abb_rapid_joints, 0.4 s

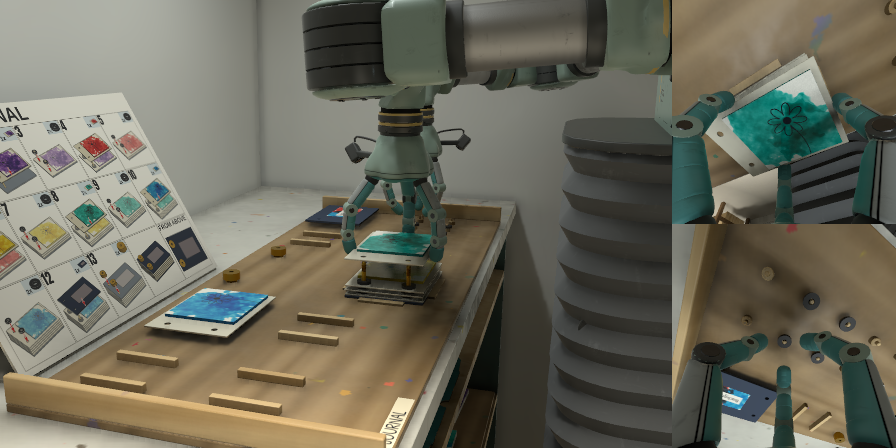R joints 74 58 -81 104 -133 107 101, 473 -334 51, 0 0 -100, -1 100 0, 41, tips 0 -28 146, 25 14 146, -25 14 147. L joints 86 13 -94 104 -128 104 -31, 427 -11 69, 0 0 -100, 0 -100 0, 115, tips 0 64 148, 58 -32 147, -58 -32 147. Torso joints 335. Base. Camera 201 937 325, 31 -92 -23, -95 -32 0
T_ROB_R: MoveAbsJ [74.2,57.8,-80.6,103.8,-133.0,106.6,101.3], vmax, fine, tool0;
T_ROB_R: g_MoveTo 40.8;
T_ROB_R: Set_thumb [0.0,-28.4,146.1];
T_ROB_R: Set_index [24.6,14.0,146.2];
T_ROB_R: Set_middle [-24.8,14.2,146.6];
T_ROB_L: MoveAbsJ [85.6,12.8,-94.0,104.5,-128.4,104.3,-30.6], vmax, fine, tool0;
T_ROB_L: g_MoveTo 115.0;
T_ROB_L: Set_thumb [0.0,63.9,147.8];
T_ROB_L: Set_index [57.8,-32.4,147.1];
T_ROB_L: Set_middle [-57.8,-32.4,147.0];
Set_torso [335.1];
Set_base [0.0,0.0,0.0];

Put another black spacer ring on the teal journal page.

T_ROB_R: MoveAbsJ [72.3,57.5,-80.6,103.3,-133.6,104.7,102.0], vmax, fine, tool0;
T_ROB_R: g_MoveTo 40.7;
T_ROB_R: Set_thumb [0.0,-28.5,146.1];
T_ROB_R: Set_index [24.4,14.0,146.1];
T_ROB_R: Set_middle [-24.8,14.5,146.7];
T_ROB_L: MoveAbsJ [85.2,12.6,-94.2,104.1,-128.6,104.1,-30.1], vmax, fine, tool0;
T_ROB_L: g_MoveTo 100.4;
T_ROB_L: Set_thumb [0.0,58.2,148.2];
T_ROB_L: Set_index [40.9,-28.4,148.1];
T_ROB_L: Set_middle [-40.7,-28.7,148.0];
Set_base [0.2,0.0,0.0];
